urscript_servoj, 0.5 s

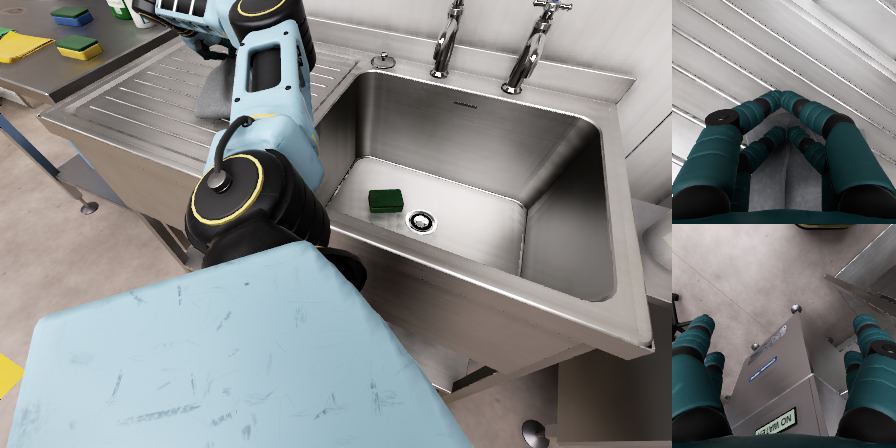R joints 145 54 -126 109 -59 91 136, 418 -242 1033, 0 0 -100, 0 100 0, 112, tips 19 -66 131, 19 66 131, -19 66 131, -19 -66 131. L joints 111 66 81 59 125 71 -147, 87 902 966, 41 63 -66, 91 -30 28, 0, tips 19 3 132, 19 -7 133, -19 -5 132, -19 11 133. Torso joints 607. Camera 77 71 1298, 20 56 -80, 94 -34 0
servoj([2.5229, 0.9409, -2.1975, 1.9073, -1.0264, 1.5950, 2.3705]) # right
rq_move(0) # right
set_thumb([0.019, -0.066, 0.131]) # right
set_index([0.019, 0.066, 0.131]) # right
set_middle([-0.019, 0.066, 0.131]) # right
set_ring([-0.019, -0.066, 0.131]) # right
servoj([1.9358, 1.1549, 1.4122, 1.0251, 2.1827, 1.2365, -2.5608]) # left
rq_move(255) # left
set_thumb([0.019, 0.003, 0.132]) # left
set_index([0.019, -0.007, 0.133]) # left
set_middle([-0.019, -0.005, 0.132]) # left
set_ring([-0.019, 0.011, 0.133]) # left
set_torso([0.607])

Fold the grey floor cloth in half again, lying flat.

servoj([1.9381, 1.1775, 1.4304, 0.9905, 2.1803, 1.2203, -2.5515]) # left
set_thumb([0.019, -0.015, 0.122]) # left
set_index([0.019, 0.020, 0.117]) # left
set_middle([-0.019, 0.020, 0.116]) # left
set_ring([-0.019, -0.017, 0.118]) # left
